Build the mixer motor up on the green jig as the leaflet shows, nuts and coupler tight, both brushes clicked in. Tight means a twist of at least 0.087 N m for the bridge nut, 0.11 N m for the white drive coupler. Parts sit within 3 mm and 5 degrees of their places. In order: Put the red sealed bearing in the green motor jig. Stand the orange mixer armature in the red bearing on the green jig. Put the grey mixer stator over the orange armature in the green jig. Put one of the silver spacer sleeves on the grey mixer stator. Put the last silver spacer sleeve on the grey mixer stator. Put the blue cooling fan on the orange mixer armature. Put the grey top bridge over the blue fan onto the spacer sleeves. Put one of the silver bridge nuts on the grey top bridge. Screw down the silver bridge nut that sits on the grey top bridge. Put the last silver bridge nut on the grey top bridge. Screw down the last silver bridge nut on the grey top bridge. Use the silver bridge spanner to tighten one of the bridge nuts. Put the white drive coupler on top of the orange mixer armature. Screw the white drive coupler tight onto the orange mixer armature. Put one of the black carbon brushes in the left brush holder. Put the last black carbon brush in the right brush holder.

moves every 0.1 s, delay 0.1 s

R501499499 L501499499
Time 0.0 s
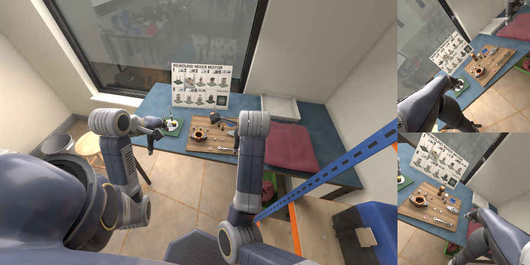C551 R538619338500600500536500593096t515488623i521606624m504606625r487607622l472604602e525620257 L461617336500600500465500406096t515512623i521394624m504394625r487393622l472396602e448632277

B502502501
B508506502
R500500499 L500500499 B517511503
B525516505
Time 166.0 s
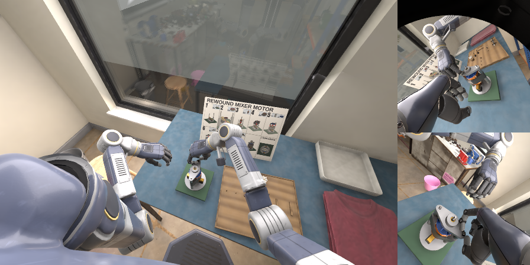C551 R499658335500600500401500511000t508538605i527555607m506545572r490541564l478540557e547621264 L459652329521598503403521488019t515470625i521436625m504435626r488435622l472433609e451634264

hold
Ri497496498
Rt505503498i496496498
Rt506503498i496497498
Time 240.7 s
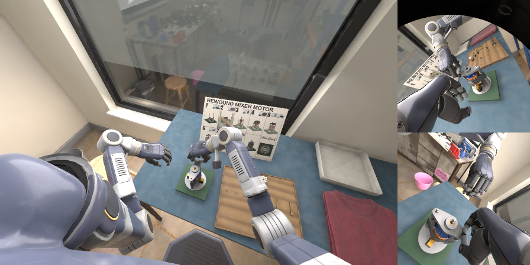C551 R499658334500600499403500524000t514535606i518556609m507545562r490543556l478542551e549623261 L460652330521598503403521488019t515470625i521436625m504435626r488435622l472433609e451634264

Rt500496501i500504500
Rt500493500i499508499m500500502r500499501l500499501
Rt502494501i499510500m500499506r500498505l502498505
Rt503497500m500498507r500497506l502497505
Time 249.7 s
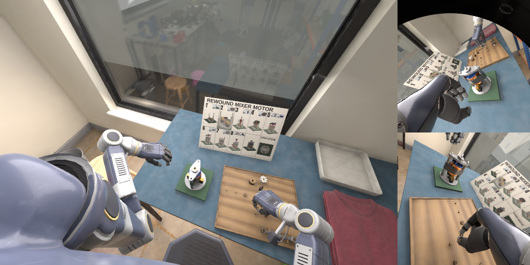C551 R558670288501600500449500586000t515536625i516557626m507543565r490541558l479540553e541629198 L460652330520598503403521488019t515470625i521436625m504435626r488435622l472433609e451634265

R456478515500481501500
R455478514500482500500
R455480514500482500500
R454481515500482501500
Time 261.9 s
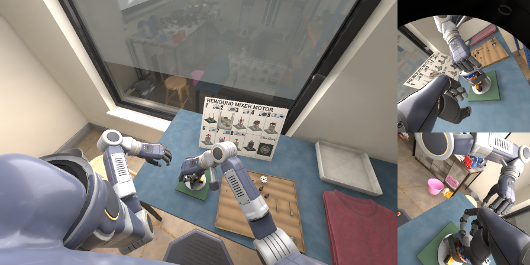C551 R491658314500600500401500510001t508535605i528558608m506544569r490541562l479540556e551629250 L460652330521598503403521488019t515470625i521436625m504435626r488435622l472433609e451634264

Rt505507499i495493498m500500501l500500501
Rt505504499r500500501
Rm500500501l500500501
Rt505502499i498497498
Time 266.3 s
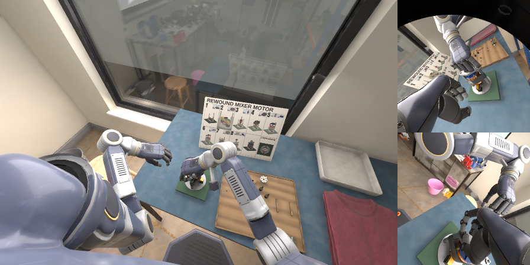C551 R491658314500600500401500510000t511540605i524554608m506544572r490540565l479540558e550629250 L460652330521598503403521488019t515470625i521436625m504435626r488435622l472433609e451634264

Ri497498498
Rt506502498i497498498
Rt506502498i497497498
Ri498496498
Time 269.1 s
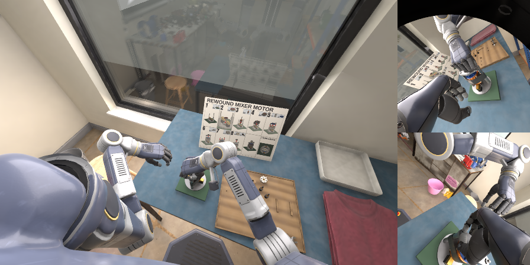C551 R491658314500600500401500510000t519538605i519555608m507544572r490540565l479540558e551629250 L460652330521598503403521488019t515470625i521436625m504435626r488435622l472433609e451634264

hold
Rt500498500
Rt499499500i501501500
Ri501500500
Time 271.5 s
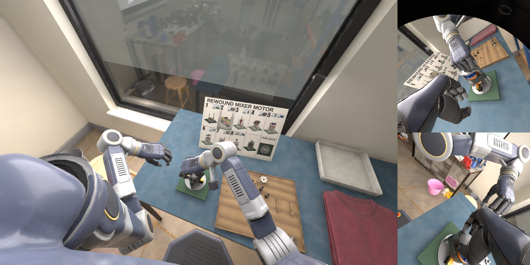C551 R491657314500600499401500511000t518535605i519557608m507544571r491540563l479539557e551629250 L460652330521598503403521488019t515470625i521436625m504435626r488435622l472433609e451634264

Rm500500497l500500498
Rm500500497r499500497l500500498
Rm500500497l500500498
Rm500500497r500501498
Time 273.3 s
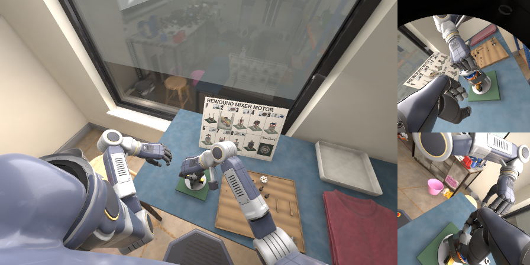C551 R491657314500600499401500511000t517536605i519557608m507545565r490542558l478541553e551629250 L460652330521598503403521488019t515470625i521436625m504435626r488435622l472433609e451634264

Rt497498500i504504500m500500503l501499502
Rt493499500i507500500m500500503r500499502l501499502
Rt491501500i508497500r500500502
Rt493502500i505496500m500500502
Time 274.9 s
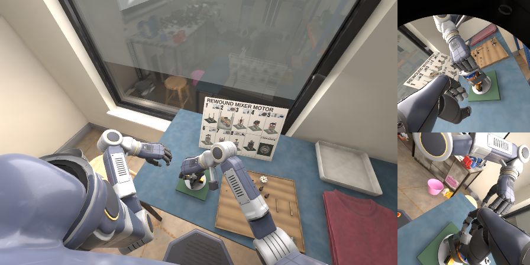C551 R491657314500600499401500511000t517536605i520557608m507545572r490541564l478540558e550629250 L460652330521598503403521488019t515470625i521436625m504435626r488435622l472433609e451634264

Rt501499500i499500500
Rt501498500i499504500
Rt501497499i500505499
Rt498498500i502504500
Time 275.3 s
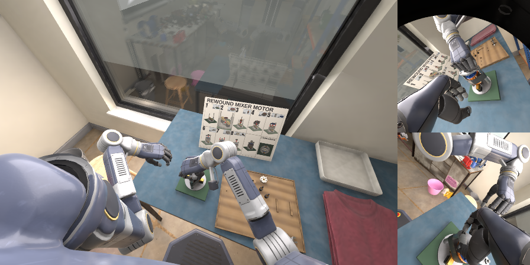C551 R491657314500600499401500511002t518535605i518559608m507545572r490541564l478540558e550629250 L460652330521598503403521488019t515470625i521436625m504435626r488435622l472433609e451634264

Rt494499500i506501500
Rt491501500i509497500
Rt491502500i508496500
Rt495503500i504495499
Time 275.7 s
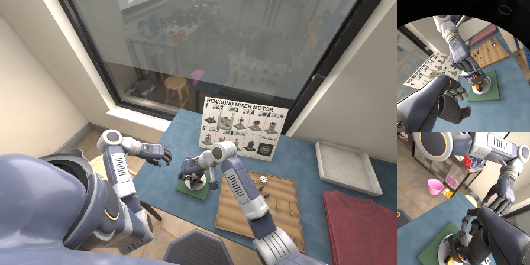C551 R491657314500600499401500511003t512534605i526560608m507545572r490541564l478540558e550629250 L459652330521598503403521488019t515470625i521436625m504435626r488435622l472433609e451634264

Rt500505500i499494499
Rt504507499i495493498
Rt505505499
Rt505504499
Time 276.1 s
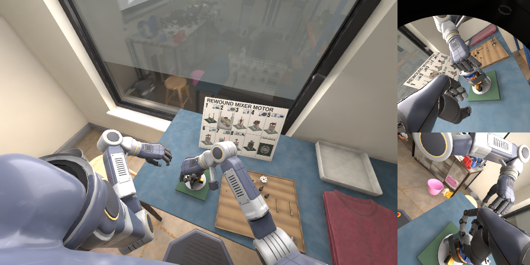C551 R491657314500600499401500511000t509538605i526554608m507545572r490541564l478540558e550629250 L459652330521598503403521488019t515470625i521436625m504435626r488435622l472433609e451634264

hold
Rt505504498i497496498
Rt505504497
Rt506504497i496496497
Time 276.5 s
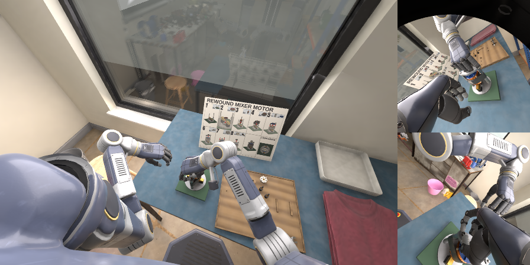C551 R491657314500600499401500511000t512537606i524555609m507545572r490541564l478540558e550629250 L460652330521598503403521488019t515470625i521436625m504435626r488435622l472433609e451634264

Rt506504497
Ri497496497
Rt504504497
Rt502499500i498500499
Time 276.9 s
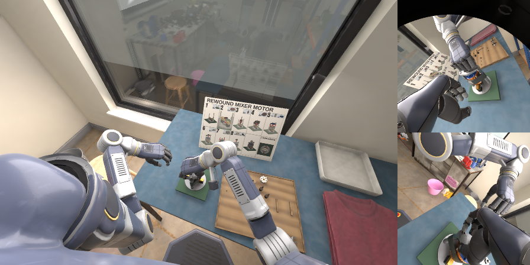C551 R491657314500600499401500511000t516536605i519557609m507545572r490541564l478540558e550629250 L460652330521598503403521488019t515470625i521436625m504435626r488435622l472433609e451634264

Ri499502499
R501500498t502497500i500505500
Rt500498500i501504500
Rt496498500i504502500
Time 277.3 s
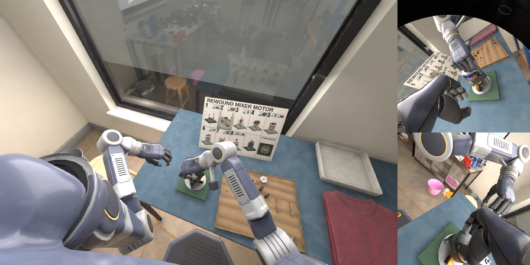C551 R491657314500600499401500511003t518534605i518560608m507545572r490541564l478540558e550629250 L460652330521598503403521488019t515470625i521436625m504435626r488435622l472433609e451634264

Rt492500500i508499500
Rt490502500i509497500
Rt493503500i505496500
Rt498504499i500495499
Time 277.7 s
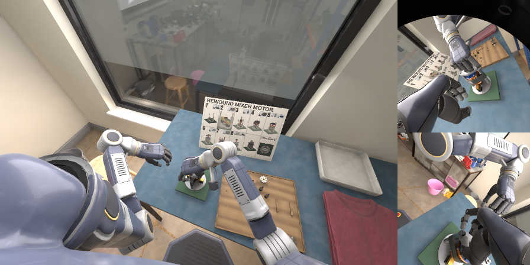C551 R491657314500600499401500511002t510534605i527559608m507545572r490541564l478540558e550629250 L460652330521598503403521488019t515470625i521436625m504435626r488435622l472433609e451634264

Rt503506499i496493498
Rt505507499i496493498
Rt505504499
hold
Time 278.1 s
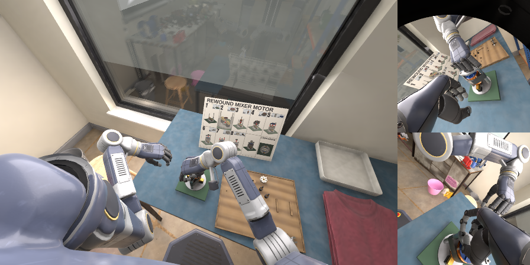C551 R491657314500600499401500511000t510538605i525554608m507545572r490541564l478540558e550629250 L459652330521598503403521488019t515470625i521436625m504435626r488435622l472433609e451634264

Rt505503498i497496498
Rt505503498i496497498
Rt506504497i496497497
Rt506504497i496496497
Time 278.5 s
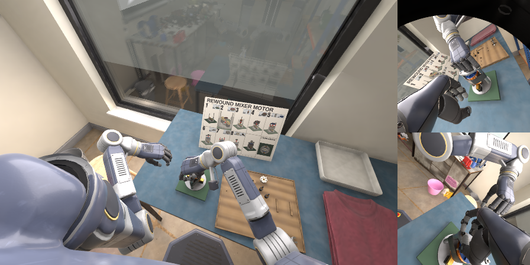C551 R491657314500600499401500511000t513537606i523556609m507545572r490541564l478540558e550629250 L460652330521598503403521488019t515470625i521436625m504435626r488435622l472433609e451634264

Rt505504497i497496497
Rt505504498
hold
Rt502499500i499501500
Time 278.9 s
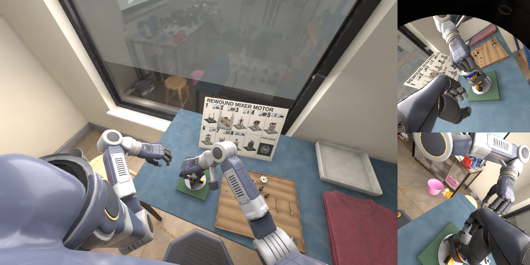C551 R491657314500600499401500511000t517536605i519557608m507545572r490541564l478540558e550629250 L460652330521598503403521488019t515470625i521436625m504435626r488435622l472433609e451634264

Rt502498500i500504500
Rt501497500i500505500
Rt498498500i503503500
Rt493499500i506500500
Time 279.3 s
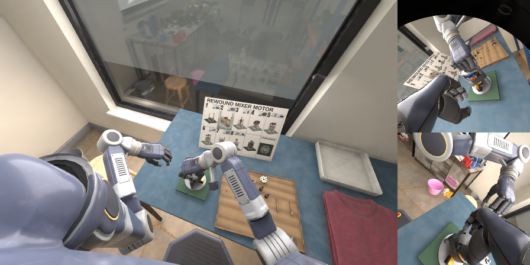C551 R491657314500600499401500511004t519534605i519561608m507545572r490541564l478540558e550629250 L460652330521598503403521488019t515470625i521436625m504435626r488435622l472433609e451634264

Rt490501500i509497500
Rt491502500i507496500
Rt496503500i503495499
Rt501505499i498494498
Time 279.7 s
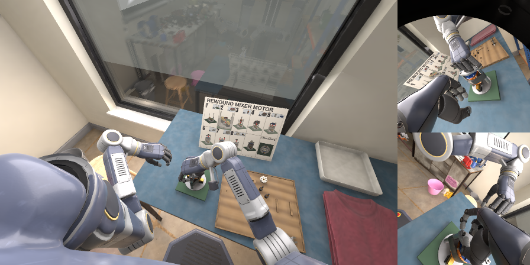C551 R491657314500600499401500511002t509535605i528558608m507545572r490541564l478540558e550629250 L460652330521598503403521488019t515470625i521436625m504435626r488435622l472433609e451634264

Rt505507499i496493498
Rt505505499i496495498
hold
Rt505504498i497497498
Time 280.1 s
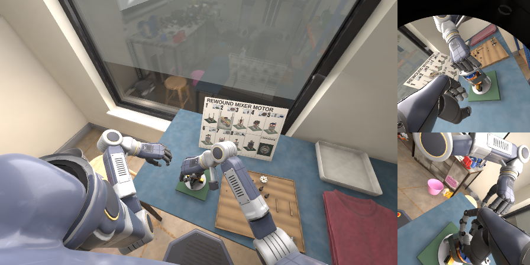C551 R491657314500600499401500511000t510538606i525554608m507545572r490541564l478540558e550629250 L459652330521598503403521488019t515470625i521436625m504435626r488435622l472433609e451634264

Ri497496498
Rt506504498i497496498
Ri496496497
Rt505504497
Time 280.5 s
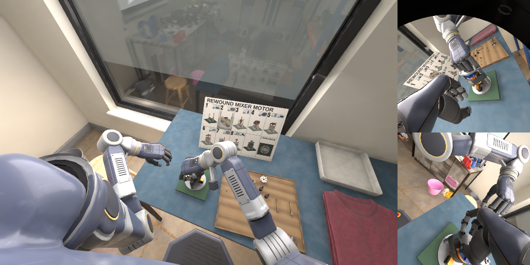C551 R491657314500600499401500511000t513537606i523556608m507545572r490541564l478540558e550629250 L460652330521598503403521488019t515470625i521436625m504435626r488435622l472433609e451634264

Rt505504497i497496497
Rt505504497
Rt503499500i499500500
Rt502498499i499503499
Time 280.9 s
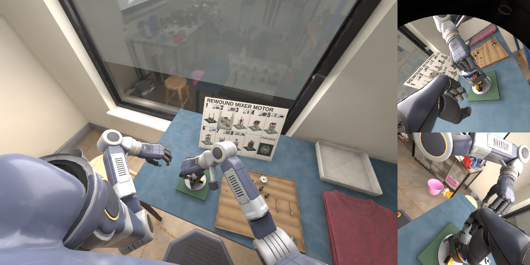C551 R491657314500600499401500511000t517536605i519557608m507545572r490541564l478540558e550629250 L460652330521598503403521488019t515470625i521436625m504435626r488435622l472433609e451634264

Rt501497499i499505500
Rt499498500i501504500
Rt495499500i505501500
Rt491501500i508498500
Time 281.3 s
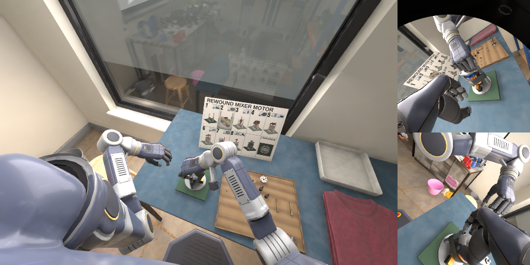C551 R491657314500600499401500511004t518534605i519561608m507545572r490541564l478540558e550629250 L460652330521598503403521488019t515470625i521436625m504435626r488435622l472433609e451634264

Rt490502500i509496500
Rt494502500i505496500
Rt499504500i500495499
Rt504506499i496493498
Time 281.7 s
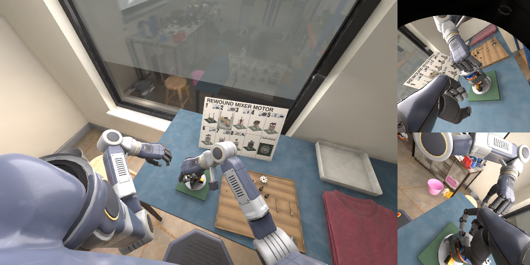C551 R491657314500600499401500511000t508535605i528557608m507545572r490541564l478540558e550629250 L460652330521598503403521488019t515470625i521436625m504435626r488435622l472433609e451634264

Rt505507499i495493498
Rt505504499i497496499
hold
Rt505504498i497496498
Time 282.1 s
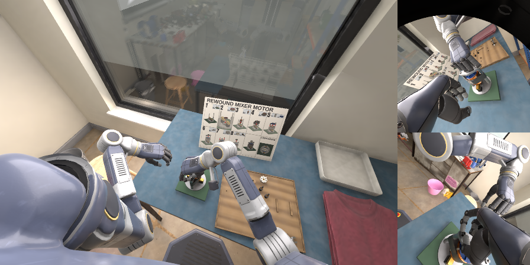C551 R491657314500600499401500511000t511538606i525555608m507545572r490541564l478540558e550629250 L459652330521598503403521488019t515470625i521436625m504435626r488435622l472433609e451634264

Rt505504497
Rt505504497i496497497
Rt506504497
Ri497496497
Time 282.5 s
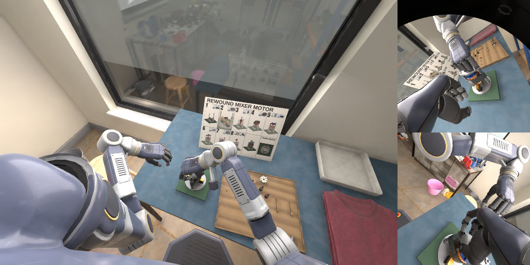C551 R491657314500600499401500511000t514537606i522556608m507545572r490541564l478540558e551629250 L460652330521598503403521488019t515470625i521436625m504435626r488435622l472433609e451634264

Rt505504498
hold
Rt502499500i499501500
Rt501497499i499504499
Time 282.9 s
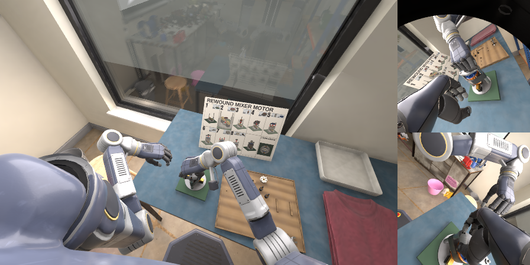C551 R491657314500600499401500511000t518536605i519557608m507545572r490541564l478540558e550629250 L460652330521598503403521488019t515470625i521436625m504435626r488435622l472433609e451634264

Rt500497499
Rt496498500i503503500
Rt492500500i507500500
Rt490502500i509497500
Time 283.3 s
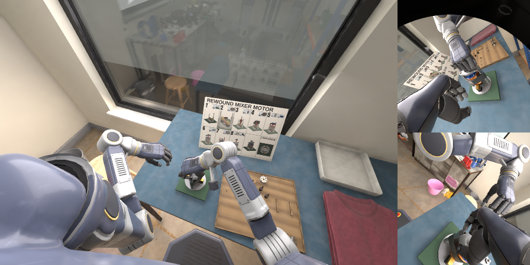C551 R491657314500600499401500511004t517534605i520561608m507545572r490541564l478540558e550629250 L460652330521598503403521488019t515470625i521436625m504435626r488435622l472433609e451634264

Ri507496500
Rt497503500i502495500
Rt502506500i497494499
Rt505507499i495493498
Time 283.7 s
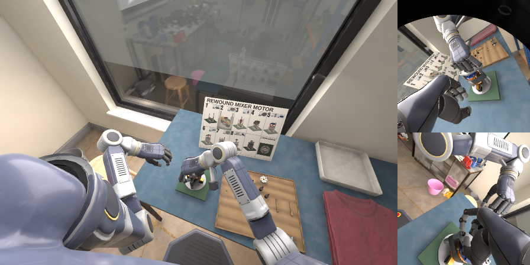C551 R491657314500600499401500511000t508536605i527556608m507545572r490541564l478540558e550629250 L460652330521598503403521488019t515470625i521436625m504435626r488435622l472433609e451634264

Rt505505499
hold
Rt505503498i497496498
Rt506503497
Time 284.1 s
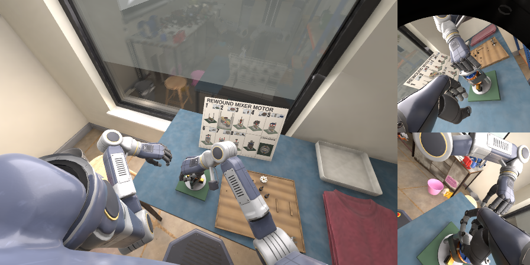C551 R491657314500600499401500511000t510538606i525555608m507545572r490541564l478540558e550629250 L460652330521598503403521488019t515470625i521436625m504435626r488435622l472433609e451634264

Ri497496497
Rt506504497i497496497
Ri497496497
Rt505504498
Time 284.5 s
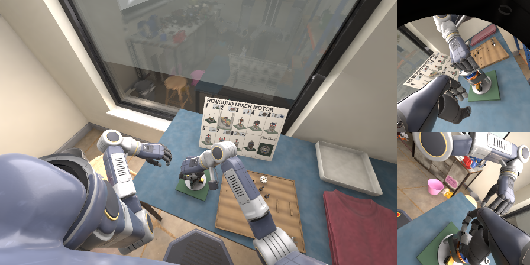C551 R491657314500600499401500511000t515536605i521556608m507545572r490541564l478540558e551629250 L460652330521598503403521488019t515470625i521436625m504435626r488435622l472433609e451634264

hold
Rt502499500i499501499
Rt501498499i499504499
R501500499t501497499i499505499
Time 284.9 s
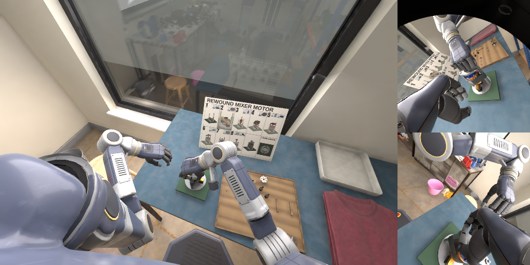C551 R491657314500600499401500511000t518536605i519557608m507545572r490541564l478540558e551629250 L460652330521598503403521488019t515470625i521436625m504435626r488435622l472433609e451634264

Rt498498500i502504500
Rt494499500i506501500
Rt490501500i508497500
Rt491502500i508496500
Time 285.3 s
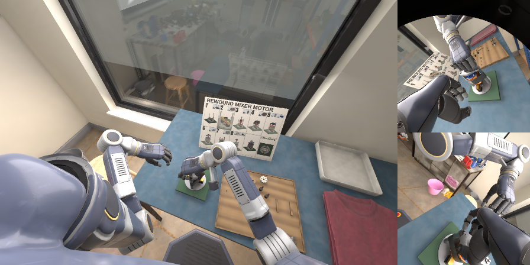C551 R491657314500600499401500511004t515534605i522561608m507545572r490541564l478540558e550629250 L459652330521598503403521488019t515470625i521436625m504435626r488435622l472433609e451634264

Rt495503500i504495500
Rt501505500i499494499
Rt504507499i495493498
Rt505505499i495494498
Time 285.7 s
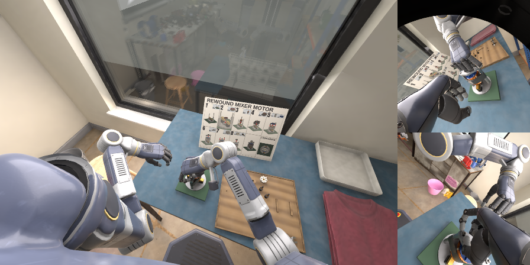C551 R491657314500600499401500511000t509538605i527555607m507545572r490541564l478540558e550629250 L459652330521598503403521488019t515470625i521436625m504435626r488435622l472433609e451634264

hold
Rt505504498i498496498
Ri498497498
Rt505503498i497497498
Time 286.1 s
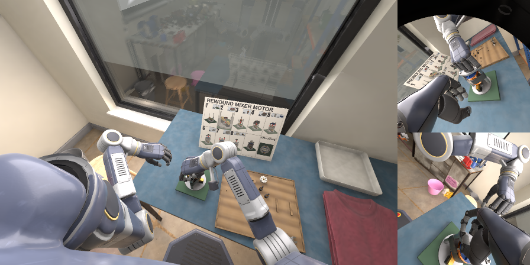C551 R491657314500600499401500511000t512538606i524555608m507545572r490541564l478540558e550629250 L459652330521598503403521488019t515470625i521436625m504435626r488435622l472433609e451634264

Rt505503498
Rt506504497i497496497
Ri497496497
Rt504505497
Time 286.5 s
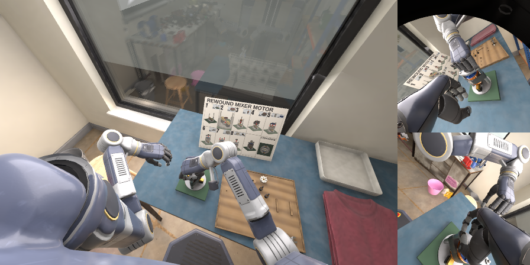C551 R491657314500600499401500511000t517536606i521557608m507545572r490541564l478540558e550629250 L460652330521598503403521488019t515470625i521436625m504435626r488435622l472433609e451634264

Rt501499500i498500500
Ri499502500
Rt501497500i500504500
Rt499497500i501504500
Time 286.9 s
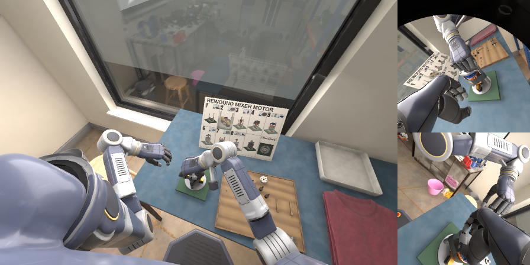C551 R491657314500600499401500511001t518536605i518558608m507545572r490541564l478540558e550629250 L460652330521598503403521488019t515470625i521436625m504435626r488435622l472433609e451634264

Rt496498500i504502500
Rt492500500i508499500
Rt490502500i509497500
Rt493503500i506496499
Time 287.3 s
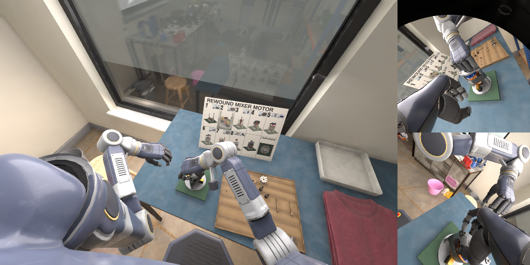C551 R491657314500600499401500511004t513534605i524560608m507545572r490541564l478540558e550629250 L459652330521598503403521488019t515470625i521436625m504435626r488435622l472433609e451634264

Rt498504500i501495499
Rt503506499i496493498
Rt505507498i495493498
Rt505504499
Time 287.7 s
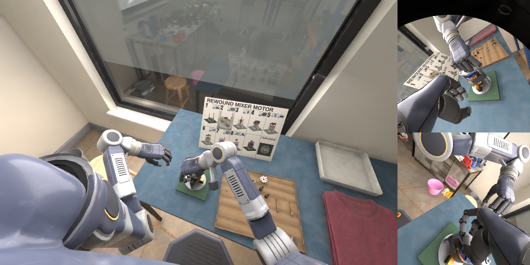C551 R491657314500600499401500511000t509538605i526554607m507545572r490541564l478540558e550629250 L459652330521598503403521488019t515470625i521436625m504435626r488435622l472433609e451634264

hold
Rt505504498i497496498
Rt505504497
Rt506504497i496497497
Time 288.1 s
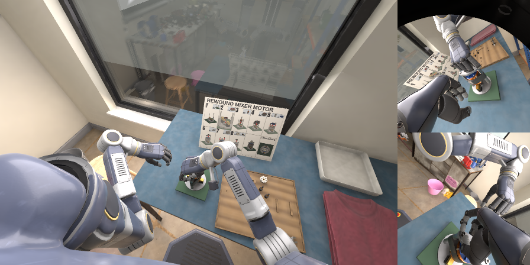C551 R491657314500600499401500511000t511537606i524555608m507545572r490541564l478540558e550629250 L460652330521598503403521488019t515470625i521436625m504435626r488435622l472433609e451634264

Rt506504497
Rt506504497i497496497
Ri498496498
Rt504504498
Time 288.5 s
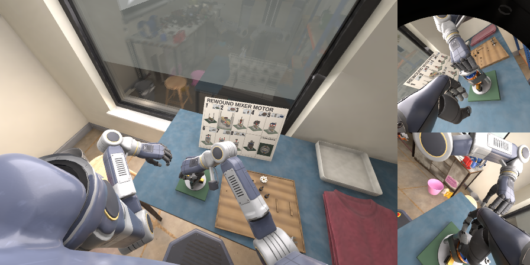C551 R491657314500600499401500511000t517536605i520557608m507545572r490541564l478540558e550629250 L460652330521598503403521488019t515470625i521436625m504435626r488435622l472433609e451634264

Rt502499500i499501500
Rt501498499i499504499
Rt500497499
Rt497498500i502503500
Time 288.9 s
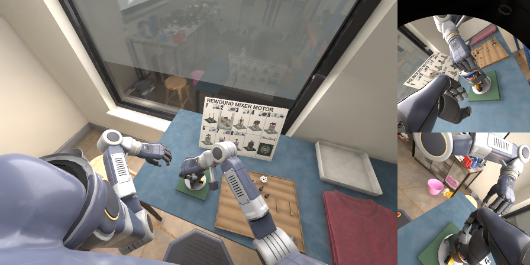C551 R491657314500600499401500511002t519535605i519559608m507545572r490541564l478540558e550629250 L460652330521598503403521488019t515470625i521436625m504435626r488435622l472433609e451634264

Rt493499500i506500500
Rt490501500i509498500
Rt491502500i507497500
Rt496503500i503495500
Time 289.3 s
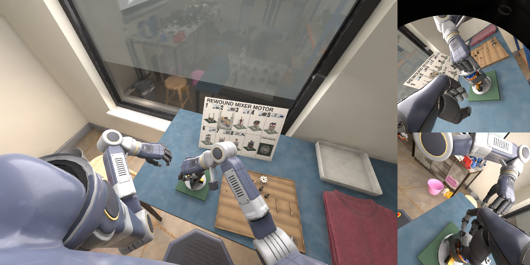C551 R491657314500600499401500511003t511534605i526559608m507545572r490541564l478540558e550629250 L459652330521598503403521488019t515470625i521436625m504435626r488435622l472433609e451634264

Rt501505500i498494499
Rt505507499i496493498
Rt506505499
Ri497496499
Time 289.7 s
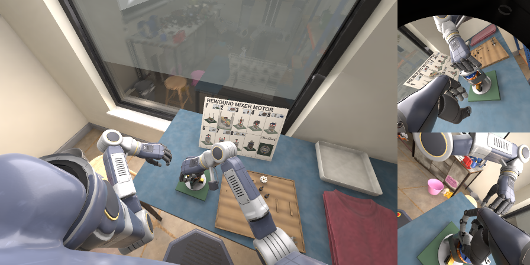C551 R491657314500600499401500511000t509538605i526554608m507545572r490541564l478540558e550629250 L459652330521598503403521488019t515470625i521436625m504435626r488435622l472433609e451634264

Ri497496498
Rt505504498
Rt505504497i496496497
Rt506504497
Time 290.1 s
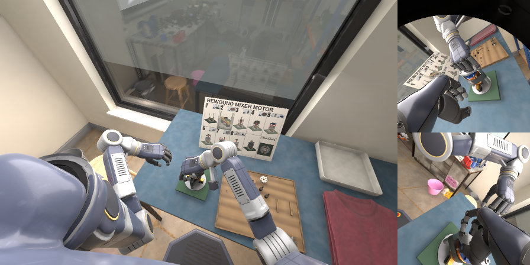C551 R491657314500600499401500511000t512537606i524555609m507545572r490541564l478540558e550629250 L460652330521598503403521488019t515470625i521436625m504435626r488435622l472433609e451634264

Rt506504497
Ri498496497
Rt504504497
Rt502499499i498500499
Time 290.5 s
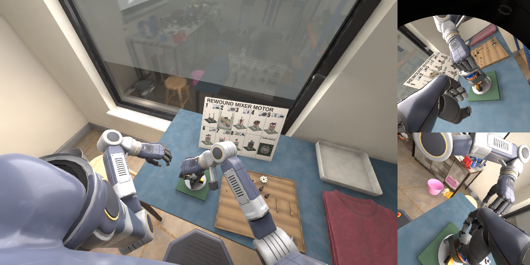C551 R491657314500600499401500511000t517536605i520557608m507545572r490541564l478540558e550629250 L460652330521598503403521488019t515470625i521436625m504435626r488435622l472433609e451634264

Rt502498499i499503499
Rt501497500i499505500
Rt499498500i502504500
Rt495499500i505501500
